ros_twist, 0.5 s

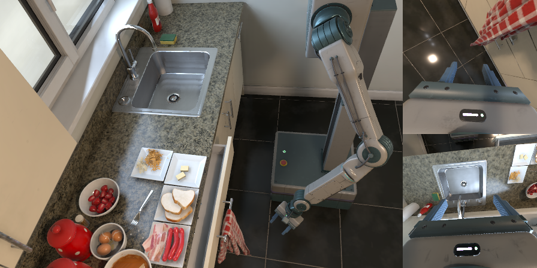R 722 43 1530, 0 0 -100, 0 100 0, 110. L 195 650 709, 41 26 -87, 78 -59 19, 60. Camera 208 1201 2176, 24 -56 -80, -97 -20 -15

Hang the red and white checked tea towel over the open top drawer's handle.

right_twist: {linear: {x: 0.000, y: 0.001, z: -0.001}, angular: {x: 0.00, y: 0.00, z: 0.00}}
right_gripper: {position: 0.110}
left_twist: {linear: {x: -0.007, y: -0.003, z: 0.006}, angular: {x: 0.00, y: 0.03, z: -0.01}}
left_gripper: {position: 0.060}
